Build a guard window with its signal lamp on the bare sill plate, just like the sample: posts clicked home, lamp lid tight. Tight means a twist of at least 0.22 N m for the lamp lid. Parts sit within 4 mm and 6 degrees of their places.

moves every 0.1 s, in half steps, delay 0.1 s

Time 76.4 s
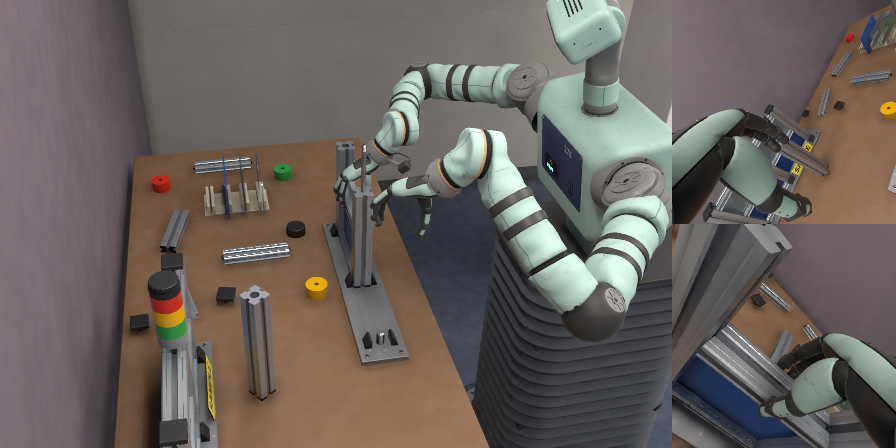C536 R512747613500600501401500489034t511520607i520566608m502567609e555705688 L529689512489599502595511472059t506496604i518425605m503424605e597691461

R502534501
R502520501
hold
hold
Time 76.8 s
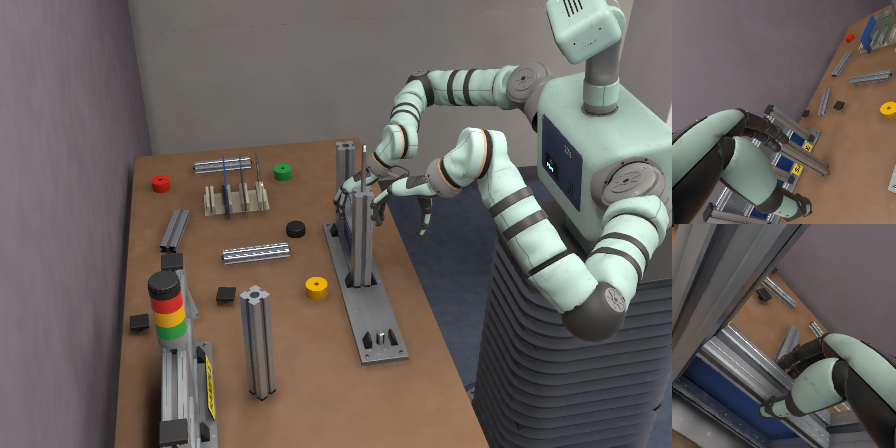C536 R512752613499600500401499488034t511520607i520566608m502567609e556708688 L529689512489599502595511472059t506496604i518425605m503424605e597691461

hold
R502500501t499512498i500507500m500503500
Rt495481497i501513499m499511500
Rt494476496i501517498m499516499
Rt495470495i501511499m500515499
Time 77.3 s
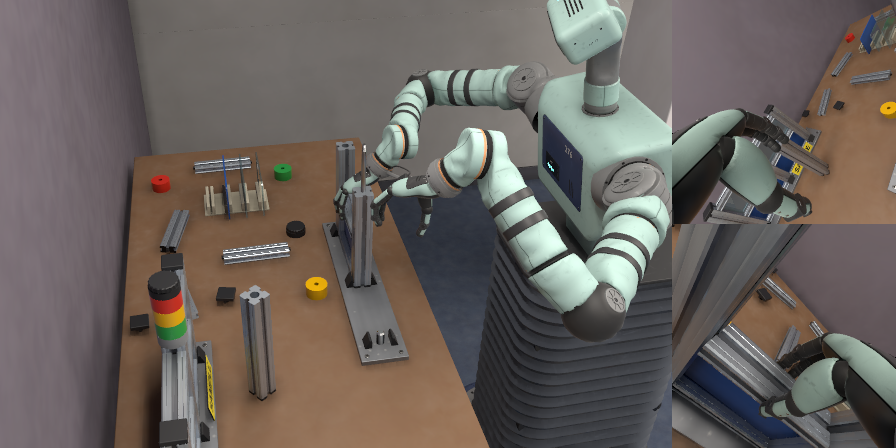C536 R512752613499600500401499488046t509515607i521574607m501573609e556709688 L529689512489599502595511472059t506496604i518425605m503424605e597691461

R502498501t497485496i499500499m501502498
Rt499498499i498497500m502495498
Rt500507500i497500499
Rt501508501i498498499m501496498
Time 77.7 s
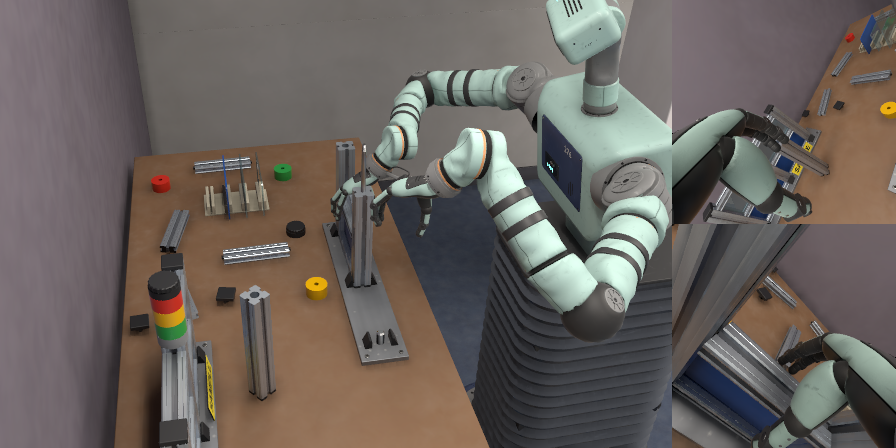C536 R512753613499600500401499488070t505496603i520578606m502578607e556709688 L529689512489599502595511472059t506496604i518425605m503424605e597691461

Rt501506501m501498499
Rt500504501i499496500
hold
hold
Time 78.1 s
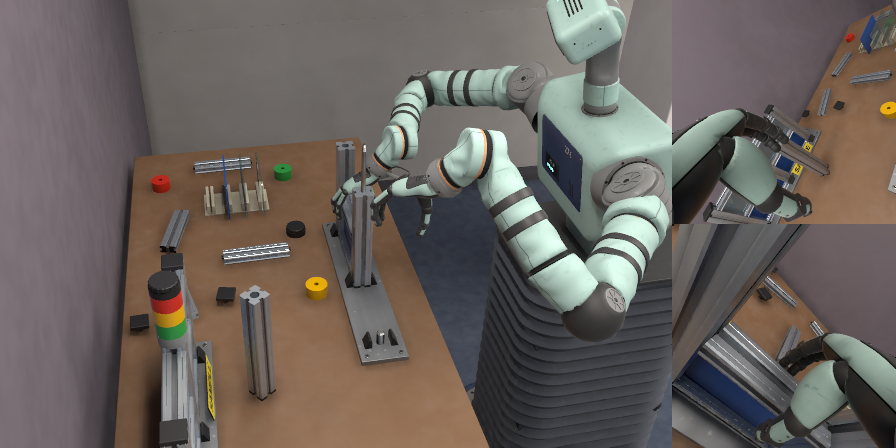C536 R512752613499600500401499489060t506503604i518576606m503576606e556709688 L529689512489599502595511472059t506496604i518425605m503424605e597691461

R502480501t500501500
R500460500
R498444499
R493430501
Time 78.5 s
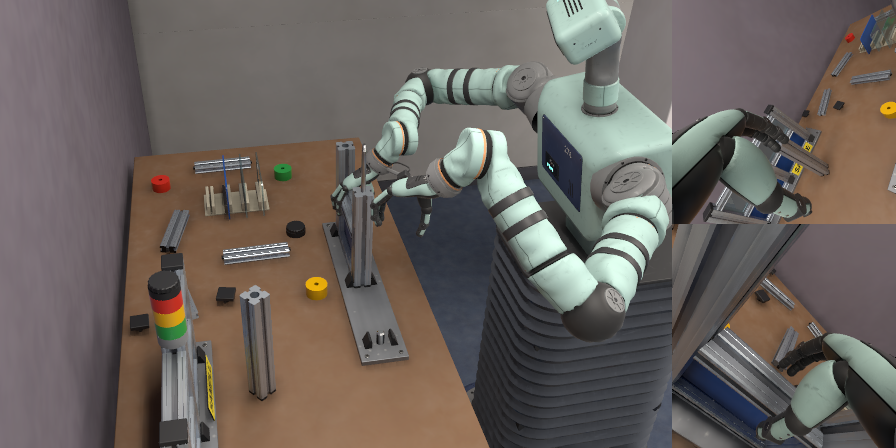C536 R511747613499600500401499489059t506505604i518575606m503576606e555705688 L529689512489599502595511472059t506496604i518425605m503424605e597691461

R476422510500498500500
R457418519
R440420533501498498500
R426422547
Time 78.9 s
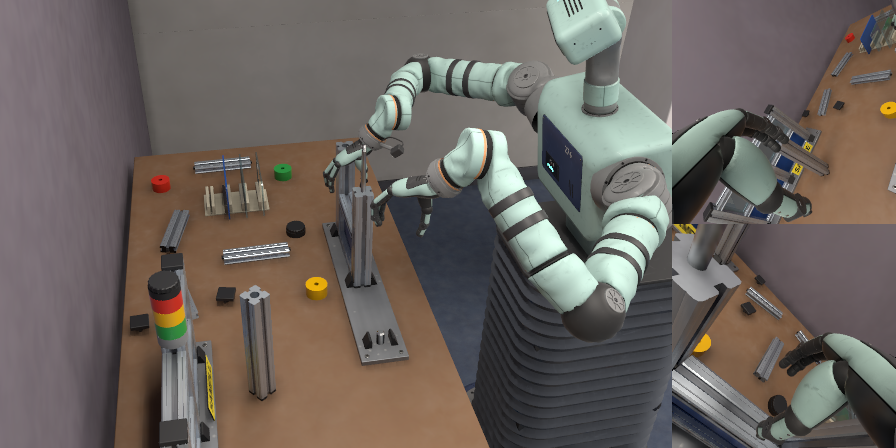C536 R504730615500600500401500488059t506505604i518575606m503576606e553695689 L529689512489599502595511472059t506496604i518425605m503424605e597691461

R417432556
R414442559499498502500
R414450565
R415458573501498503500
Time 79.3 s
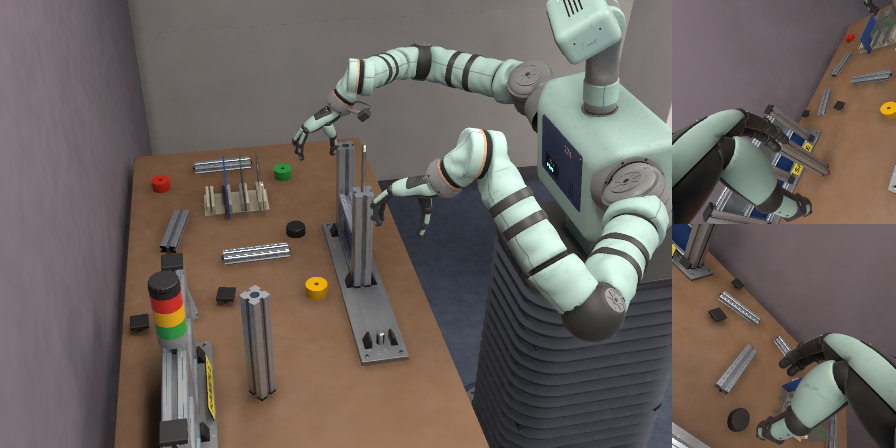C536 R485717628501600500401501486059t506505604i518575606m503576606e553690689 L529689512489599502595511472059t506496604i518425605m503424605e597691461

R416470575
R420478575501498503500
R431484571
R441488562
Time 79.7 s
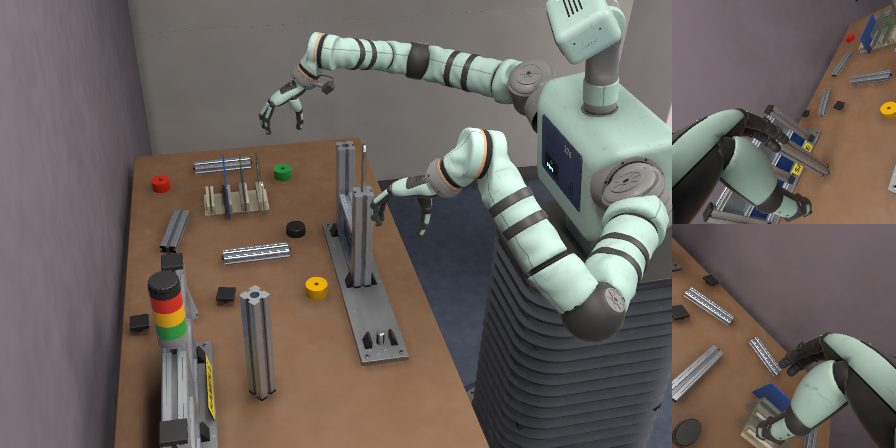C536 R466710644501600500401501484059t506505604i518575606m503576606e549689684 L529689512489599502595511472059t506496604i518425605m503424605e597691461

R452492551
R466494540502500501500
R482498521
R498498506
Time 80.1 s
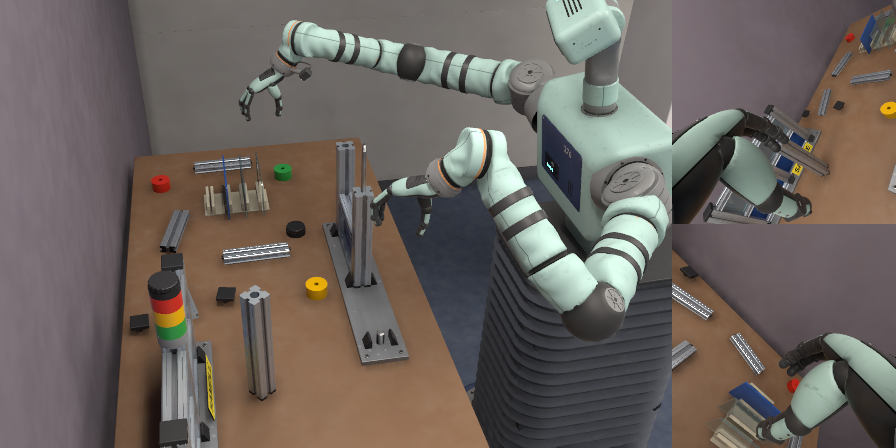C536 R456709654501600499401501484059t506505604i518575606m503576606e546687679 L529689512489599502595511472059t506496604i518425605m503424605e597691461

hold
hold
hold
hold
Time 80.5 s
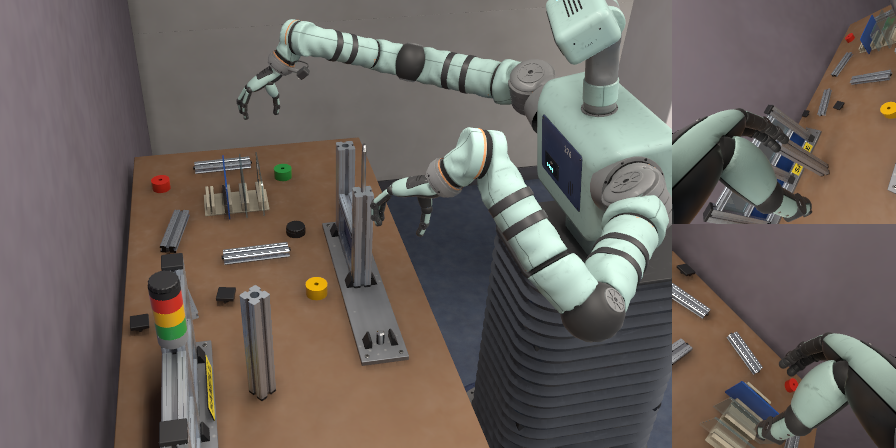C536 R456709654500600500401500484059t506505604i518575606m503576606e546687680 L529689512489599502595511472059t506496604i518425605m503424605e597691461

R503498499
hold
R504498500
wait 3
R503502499 L503502499e501498498
R501516498e492524494 L500514500e509490489
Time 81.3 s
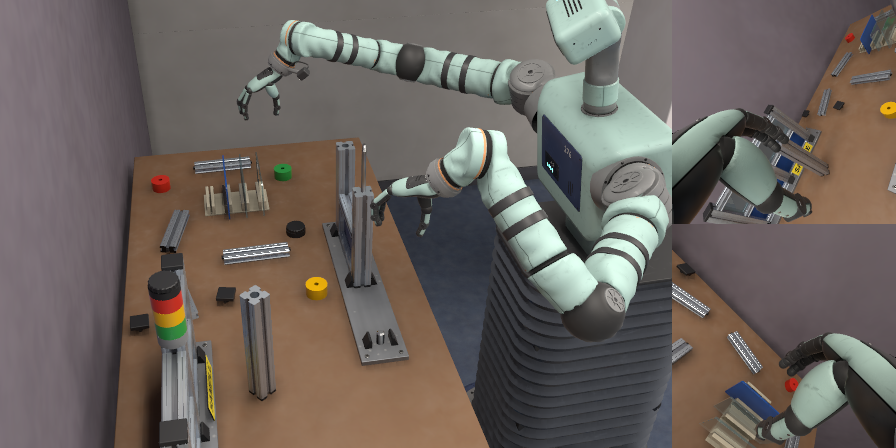C536 R456710654500600500401500484059t506505604i518575606m503576606e546688680 L529689512489599502595511472059t506496604i518425605m503424605e598690460

R501530498e489542495 L500528500e513494486
R500542500e489552500 L499540497501500498500e511506485
R500550500501500498500e490556504 L499546497e508514486
R500548500e487556505 L500544500e503524488
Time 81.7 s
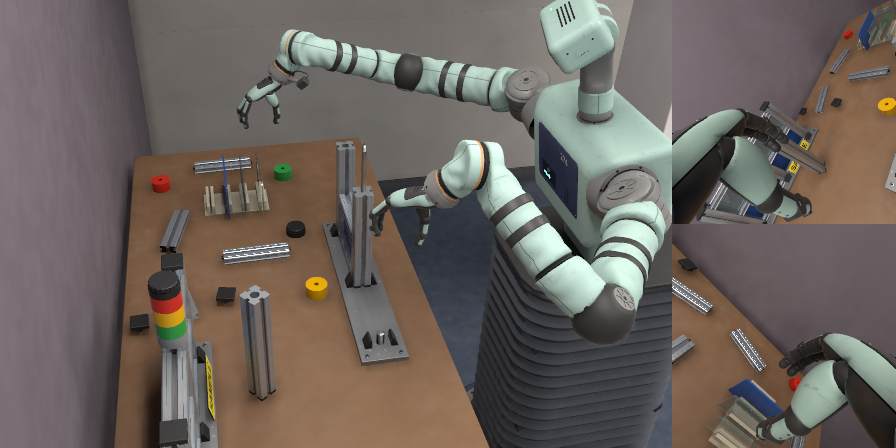C536 R456718654501600500401501484059t506505604i518575606m503576606e545699681 L528697512491600502595510472059t506496604i518425605m503424605e601691457

R502542501e488556508 L502540501e498528490
R503540499e490556509 L504540500e497532492
R504540500e488554508 L504540500e497534492
R504536502e489552506 L503538499e494534493
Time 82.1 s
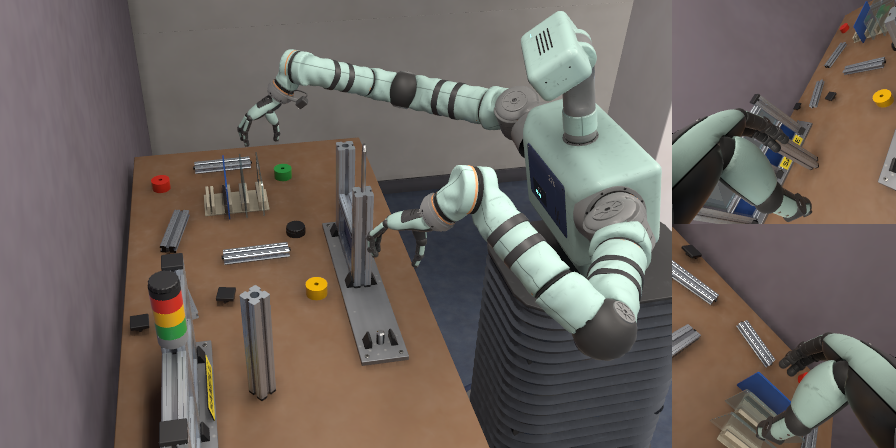C536 R455730654501600501401501484059t506505604i518575606m503576606e543711684 L528708512490600502595510472059t506496604i518425605m503424605e601698455

R502532501e489548506 L502534501e493532495
R503532499e489546506 L504534502e493532495
R504534500e490546509 L504534500e493534495
R504530500e490544509 L504532500e493534495
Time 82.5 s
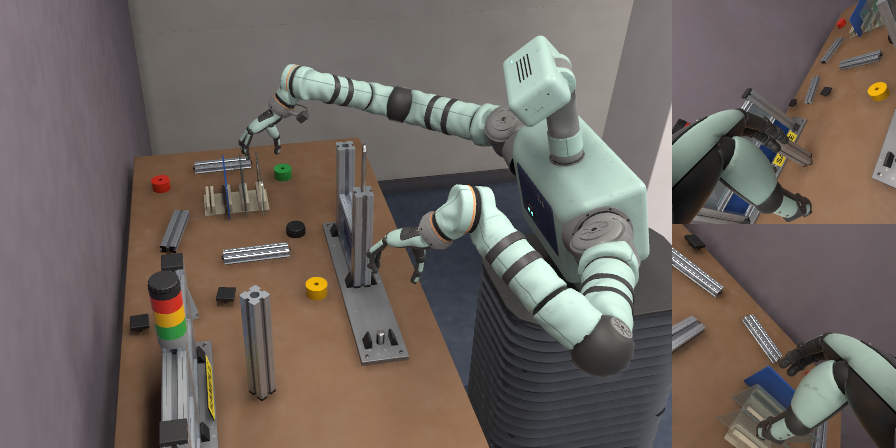C536 R455738654501600501401501484059t506505604i518575606m503576606e541722686 L528717512490600502595510472059t506496604i518425605m503424605e601704453

R504522502e488542508 L504526500e493534497
R506510501499500502500e488534508 L506514501499500502500e490530498
R506496501 L508500501
L506492501
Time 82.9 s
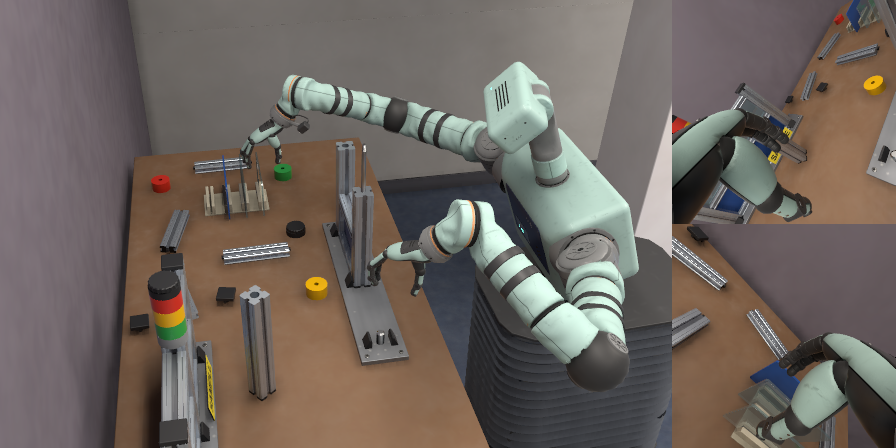C536 R456743654500600501401500484059t506505604i518575606m503576606e540728689 L528722512490599502595510472059t506496604i518425605m503424605e600709452

R506492501
hold
hold
R492510523500498500500t507500500i500501499m500498499
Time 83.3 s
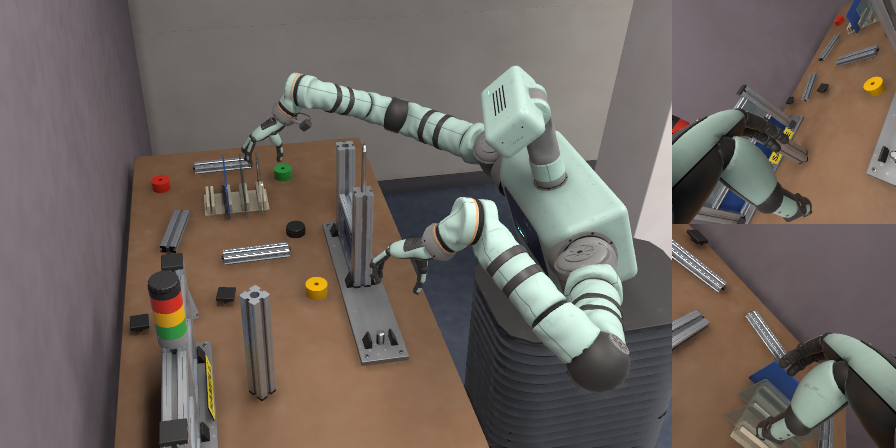C536 R457742654500600500401500484059t506505604i518575606m503576606e540727689 L529721512489599502595511472059t506496604i518425605m503424605e601709452

R486514548t507505500i500495499m500493499
R483520567500498500500t506510500i500490499m500488499
R482526577500496500500t502512500i500488500m500488500
R483528575t501511500i500488500m500489500
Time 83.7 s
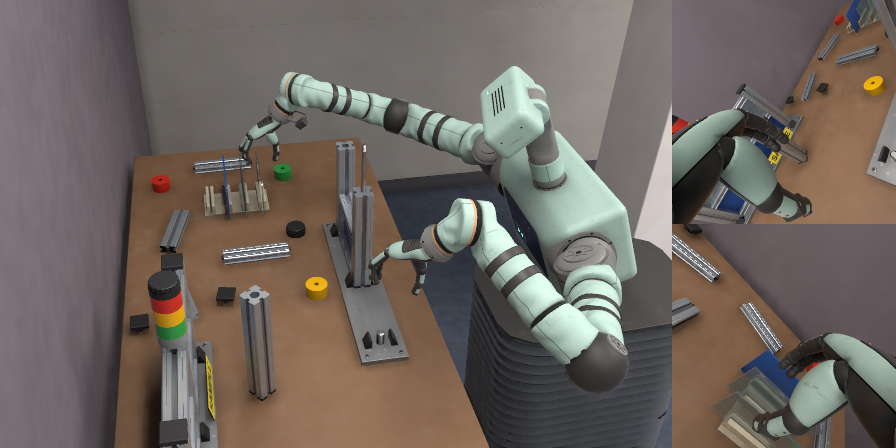C536 R453746665500600500402500482045t512510604i518569605m503567605e541729690 L529721512490599502595511472059t506496604i518425605m503424605e600709453

R488528564t501508499i500494500m500498500
R493526543502500501500t500499500i500499500m500499500
R498524521t500502500i500498500m500498500
R501514507t501511498i500491498m500495499
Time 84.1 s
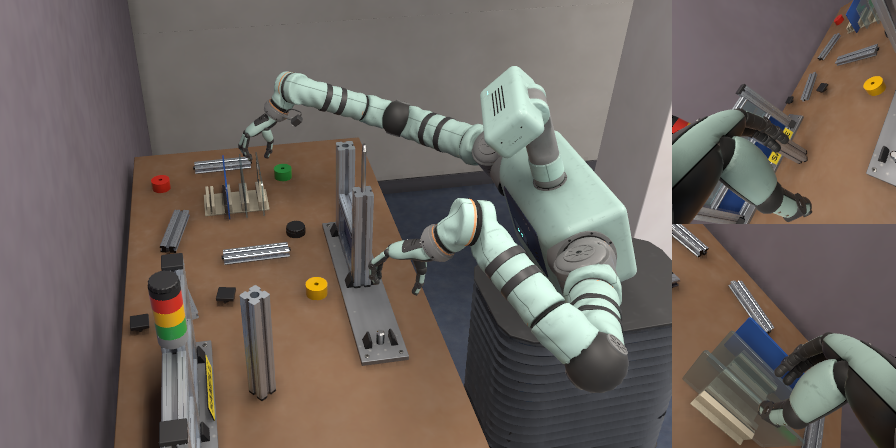C536 R450753678501600500402501481032t513518604i518562605m503562605e542731691 L529721512490599502595510472059t506496604i518425605m503424605e600709453

R502502501500500500500t500501500i500499500m500499500
Rt500507499i500496500m500498500
Rt499496501i500503501m500501501
R503498497500498500500
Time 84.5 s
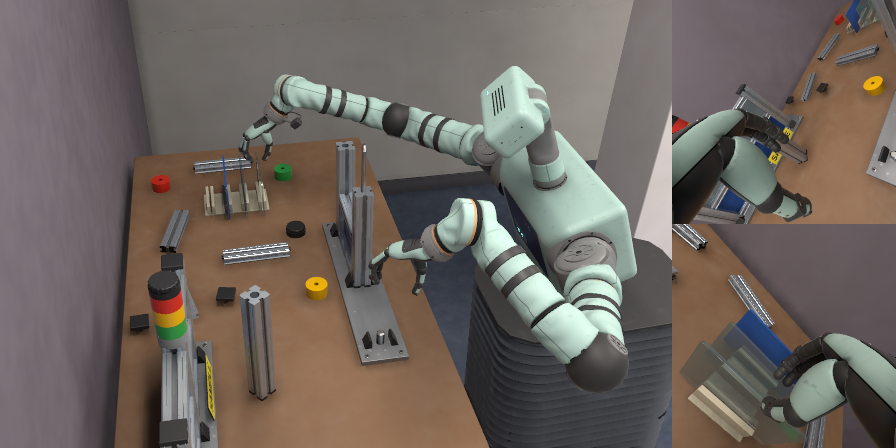C536 R449754678501600500402501481023t513523604i518557605m503559605e542732690 L529721512490599502595510472059t506496604i518425605m503424605e600709452

R504506495500492500500
R506514496502486501500
R506526496502488501500
R506534496500494500500
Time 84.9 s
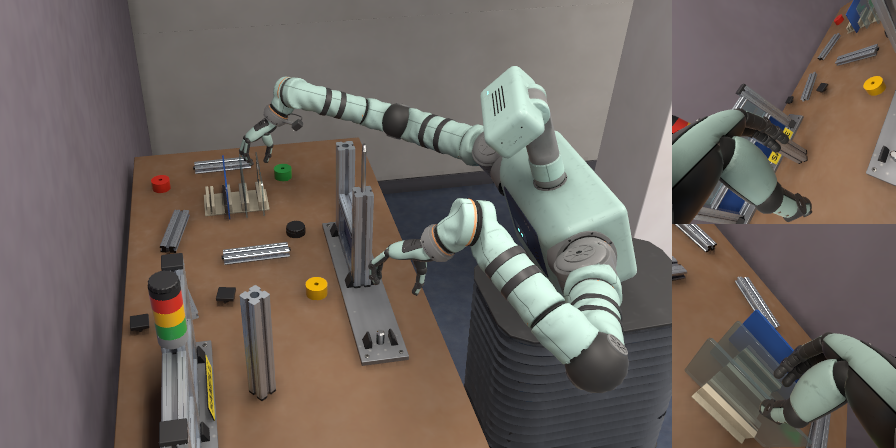C536 R450757677500600501403501474026t512520604i518559605m503559605e542734691 L529721512490599502595510472059t506496604i518425605m503424605e600709452

R505534498
R504526500
R504514500
hold
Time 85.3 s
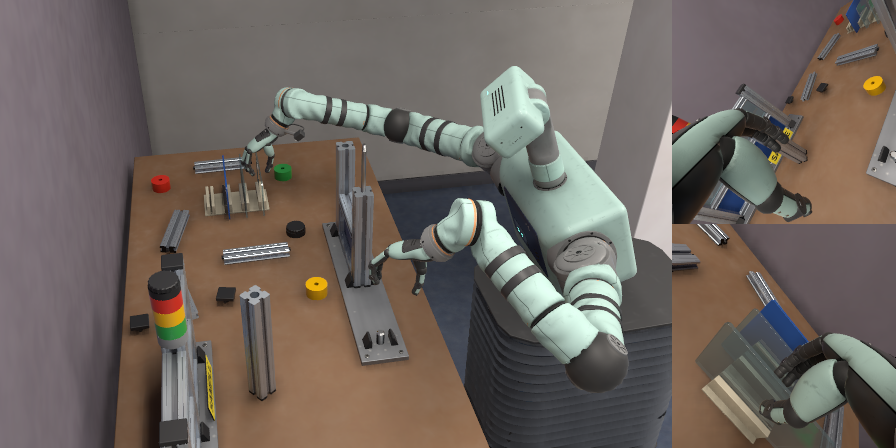C536 R450764677501600501404501473026t512520604i518559605m503559605e543737692 L529721512490599502595510472059t506496604i518425605m503424605e600709452

hold
hold
Rt500505501i501496500m500496501
Rt500506500m500495500
Rt500507501m500495500
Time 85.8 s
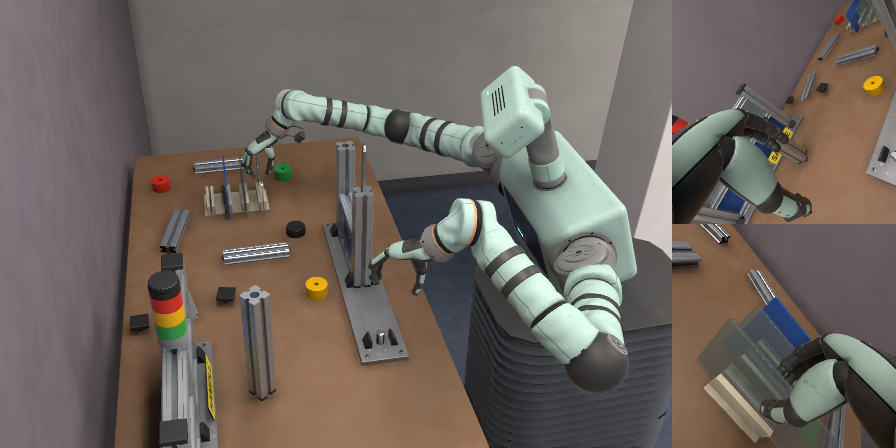C536 R450764677501600501404501473021t512523605i518556605m503557606e543737692 L529721512490599502595510472059t506496604i518425605m503424605e600709452

Rt501508500i500496501m500494499
Rt501509499i500496500m500494499
Rt502509498m500494498
Ri499494499m500494498
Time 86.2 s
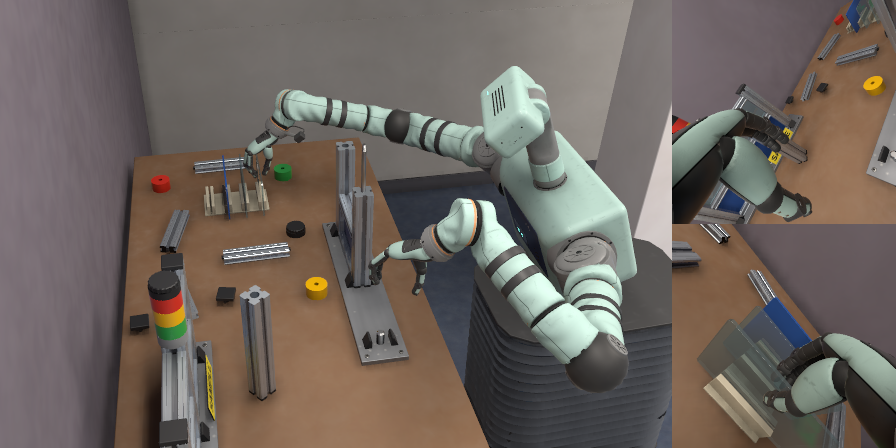C536 R450764677501600501404501473006t514532604i519552605m503550605e543737692 L529721512490599502595510472059t506496604i518425605m503424605e600709452

Rt501504499m500494498
Ri499495499m500494499
Rt500505500i500494499
Rt500507498i500494498m501494498
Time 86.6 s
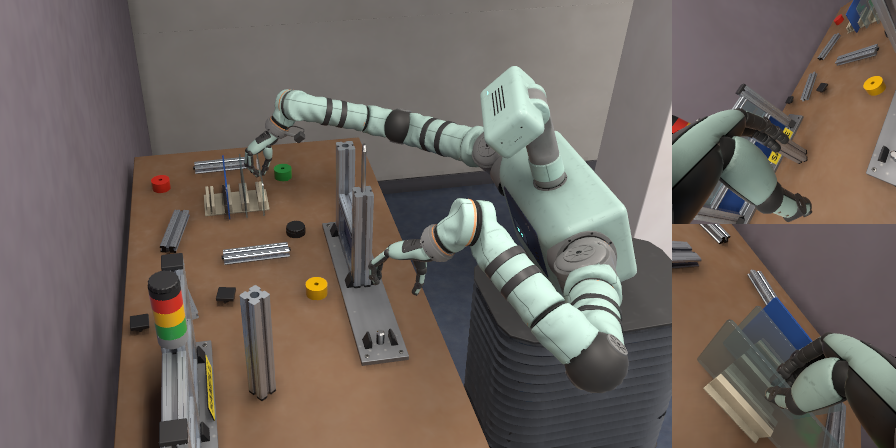C536 R450764677501600501404501473001t514533604i518547605m503546604e543737692 L529721512490599502595510472059t506496604i518425605m503424605e600709452

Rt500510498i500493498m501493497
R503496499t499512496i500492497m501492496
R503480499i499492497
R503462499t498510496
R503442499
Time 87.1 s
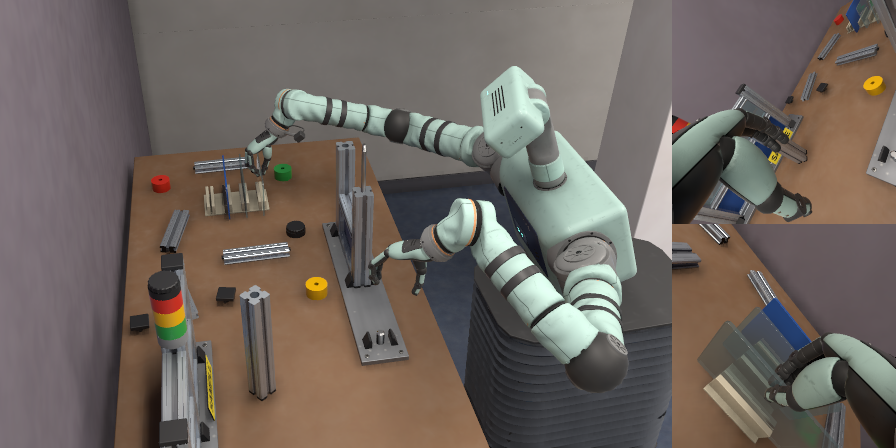C536 R450762677501600501404501473000t514534605i518546605m504545604e543735691 L529721512490599502595510472059t506496604i518425605m503424605e600709452

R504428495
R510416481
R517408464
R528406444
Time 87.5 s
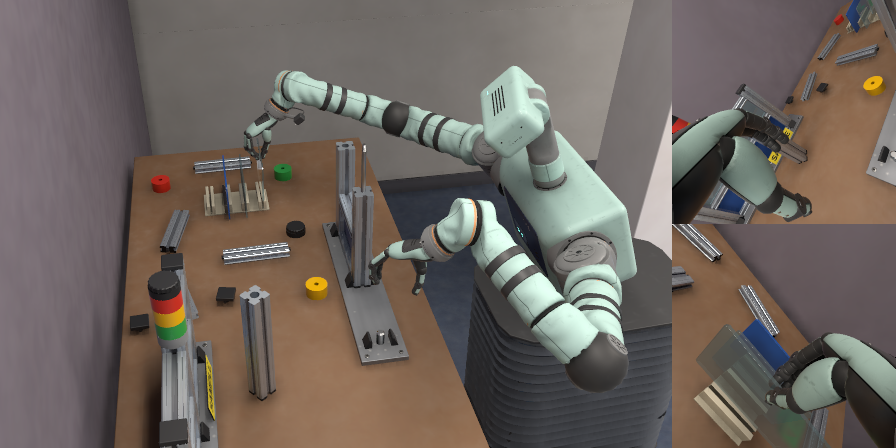C536 R451746674501600501404501473000t512532605i518544604m504543603e541728690 L529721512490599502595510472059t506496604i518425605m503424605e600709452

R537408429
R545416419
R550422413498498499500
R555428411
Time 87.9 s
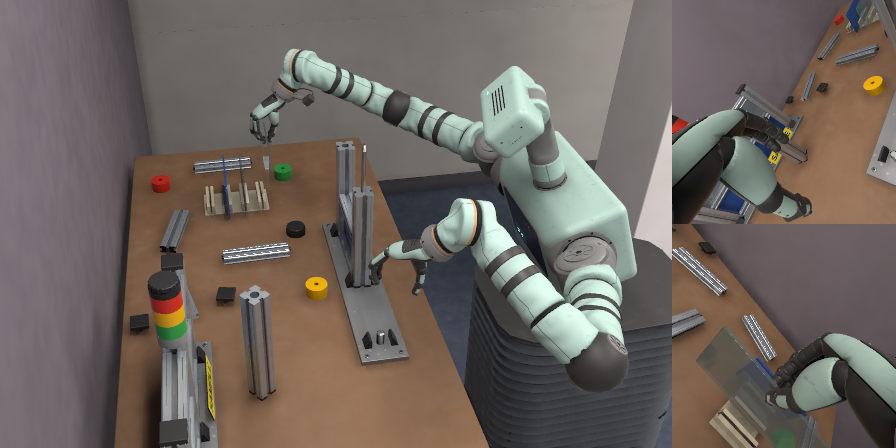C536 R460727658500600501404500473000t512532605i518544604m504543603e541720689 L529721512490599502595510472059t506496604i518425605m503424605e600709452

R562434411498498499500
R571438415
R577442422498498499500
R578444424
